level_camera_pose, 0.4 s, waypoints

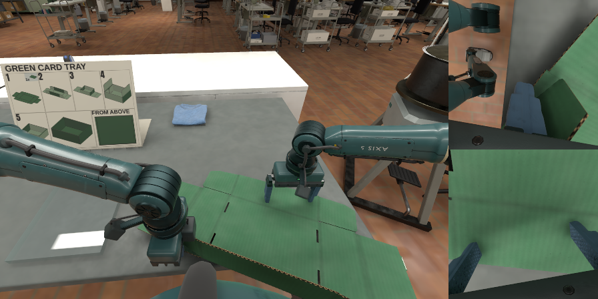R 181 470 333, 0 100 0, -100 0 -1, 110. L -98 446 180, 0 100 0, -1 0 100, 0. Base. Head -6 41. Camera 488, 0 66 75, 100 0 0
R545618333500600500400500499110 L475612295500600500499500600000 B500500500 E500500

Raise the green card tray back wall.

R545620333500600500400500499110
